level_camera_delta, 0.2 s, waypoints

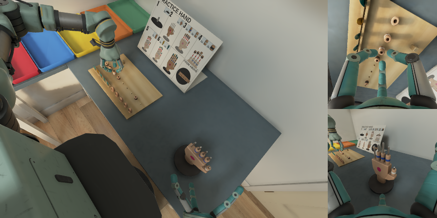R 178 526 34, 16 0 99, 86 50 -14, 142, tips 0 -109 127, 96 55 129, -96 55 129. L -182 635 554, 0 100 0, -4 0 100, 26, tips 0 21 147, 18 -10 146, -18 -11 147. Base. Camera 690, 10 88 46, 99 -11 0

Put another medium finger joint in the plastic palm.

R500500500t500500500i500500500m500500500 L498504500500499500499t500500500i500500500m500500500 B500500500
